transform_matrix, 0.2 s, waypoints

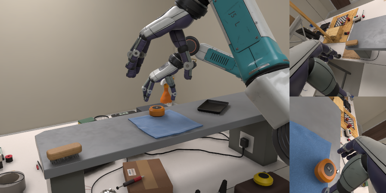R 738 -311 76, 6 -11 -99, 92 40 1, 87, tips 15 -3 122, 22 98 121, 4 99 123, -13 99 120, -28 97 101. L 628 130 275, 0 0 -100, -100 0 0, 93, tips 15 10 122, 21 -103 119, 4 -105 123, -13 -106 119, -28 -102 98. Camera 486 720 409, 27 -91 -30, -96 -28 -1
right matrix: -0.398 0.916 0.057 0.738 0.909 0.402 -0.113 -0.311 -0.126 0.007 -0.992 0.076; gripper: 0.087; thumb: 0.015 -0.003 0.122; index: 0.022 0.098 0.121; middle: 0.004 0.099 0.123; ring: -0.013 0.099 0.120; little: -0.028 0.097 0.101
left matrix: 0.000 -1.000 0.000 0.628 -1.000 0.000 0.001 0.130 -0.001 0.000 -1.000 0.275; gripper: 0.093; thumb: 0.015 0.010 0.122; index: 0.021 -0.103 0.119; middle: 0.004 -0.105 0.123; ring: -0.013 -0.106 0.119; little: -0.028 -0.102 0.098

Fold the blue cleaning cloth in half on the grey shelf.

right matrix: -0.390 0.920 0.041 0.739 0.916 0.392 -0.090 -0.309 -0.099 0.002 -0.995 0.076; gripper: 0.088; thumb: 0.015 -0.004 0.122; index: 0.021 0.099 0.121
left matrix: 0.000 -1.000 0.000 0.628 -1.000 0.000 0.000 0.130 0.000 0.000 -1.000 0.275
